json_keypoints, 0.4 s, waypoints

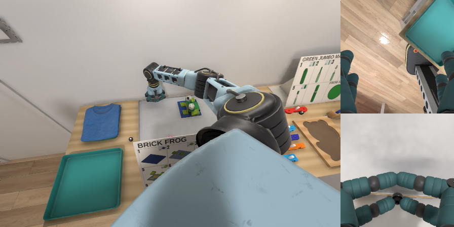R 532 -399 43, 0 0 -100, 57 82 0, 0, tips 19 -6 108, 19 5 107, -19 11 108, -19 -11 109. L 456 341 370, 0 0 -100, 0 -100 0, 112, tips 19 66 131, 19 -66 131, -19 -66 131, -19 66 131. Base. Head -48 55. Camera 103 -53 677, 38 -43 -82, -74 -67 0
{"right": {"points": [532.7, -398.5, 162.7, 526.6, -407.2, 42.8, 538.0, -390.7, 42.7], "thumb": [18.6, -6.2, 107.6], "index": [18.6, 5.5, 107.5], "middle": [-18.6, 10.8, 108.4], "ring": [-18.6, -10.8, 108.9]}, "left": {"points": [456.4, 341.7, 489.6, 456.1, 275.6, 369.7, 456.1, 407.3, 369.5], "thumb": [18.6, 66.1, 131.0], "index": [18.6, -66.1, 131.0], "middle": [-18.6, -66.1, 131.0], "ring": [-18.6, 66.1, 131.0]}, "base": [0.0, 0.0, 0.000], "head": [-0.837, 0.959]}

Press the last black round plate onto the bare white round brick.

{"right": {"points": [463.6, -433.0, 205.4, 463.0, -443.3, 85.4, 463.9, -423.3, 85.4], "thumb": [18.7, -3.6, 105.8], "index": [18.6, 1.1, 104.6], "middle": [-18.6, 4.7, 104.2], "ring": [-18.6, -3.9, 104.5]}, "left": {"points": [455.9, 341.1, 490.0, 455.6, 275.2, 370.0, 455.6, 406.9, 370.0]}, "base": [0.0, -0.1, 0.000]}
